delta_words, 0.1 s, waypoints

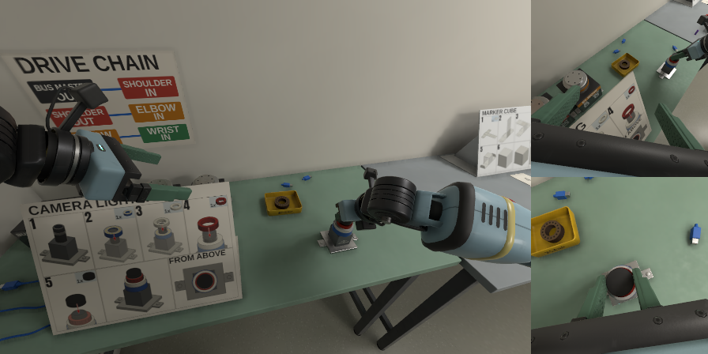R 235 430 380, -1 84 54, 100 -1 4, 38. L -181 211 287, 49 63 61, 69 14 -71, 110. Base. Camera 547, 0 60 80, 100 0 0

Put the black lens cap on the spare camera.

R up 2 tipaway 0 open 15 L right 0 tipaway 0 B500500500
